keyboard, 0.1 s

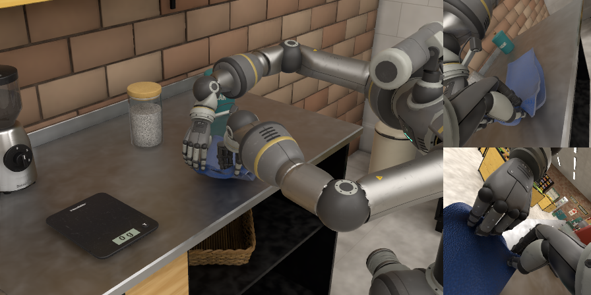R -50 636 1165, -6 99 -8, -15 -9 -99, 1, tips 14 26 105, 18 41 105, 3 40 106, -11 39 103, -24 40 92. L 39 637 1154, -1 100 7, 20 7 -98, 1, tips 12 -29 106, 18 -42 105, 3 -43 105, -11 -40 103, -23 -40 92. Camera 1093, 0 45 89, 100 -1 0

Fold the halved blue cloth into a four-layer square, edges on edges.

R> r2 w2 x1 L> r3 w2 x1
